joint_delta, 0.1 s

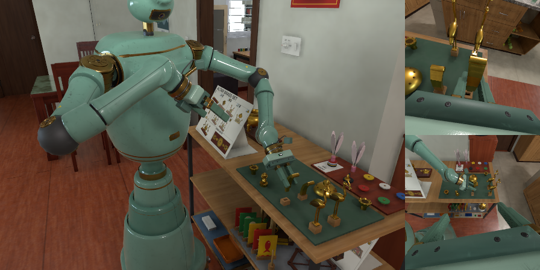R joints 67 54 -49 135 -125 82 -22, 410 -107 416, 38 62 -69, 92 -35 19, 110. L joints 74 36 -114 86 -3 -27 -74, 584 142 112, 70 -40 -58, -50 -87 -1, 23. Torso joints 395. Base. Camera 882 -779 720, -55 73 -41, 80 60 -1

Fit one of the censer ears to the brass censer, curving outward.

R502500501501501502501500 L512509489520510476517477 T499 B500500500
